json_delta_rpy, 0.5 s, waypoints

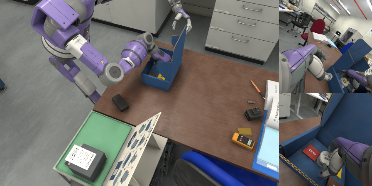R 449 109 774, 0 -2 -100, 98 17 0, 28, tips 16 18 107, 16 78 108, 6 44 64, -10 42 57. L 461 324 892, 3 -91 -42, -100 -4 1, 52, tips 15 -14 124, 21 -81 126, 4 -80 125, -12 -81 122. Base. Camera 768 -765 1771, -29 52 -80, 90 44 -4

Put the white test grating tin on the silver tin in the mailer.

{"right": {"position": {"x": 1.9, "y": -0.9, "z": -26.2}, "rotation": {"roll": 0.3, "pitch": -0.2, "yaw": 0.1}, "grip": 0.14, "thumb": {"thumb_x": 0.3, "thumb_y": 3.5, "thumb_z": -0.3}, "index": {"index_x": 0.7, "index_y": -5.3, "index_z": -1.0}, "middle": {"middle_x": 0.0, "middle_y": 0.0, "middle_z": -0.1}, "ring": {"ring_x": 0.0, "ring_y": -0.8, "ring_z": 0.6}}, "left": {"position": {"x": 0.0, "y": -0.3, "z": 0.2}, "thumb": {"thumb_x": 0.1, "thumb_y": -0.5, "thumb_z": 0.0}, "index": {"index_x": 0.0, "index_y": 0.1, "index_z": 0.0}, "middle": {"middle_x": 0.0, "middle_y": -0.3, "middle_z": -0.1}, "ring": {"ring_x": 0.0, "ring_y": -0.2, "ring_z": 0.0}}, "base": {"forward": 0.1, "left": 0.2, "turn_left": 0.0}}
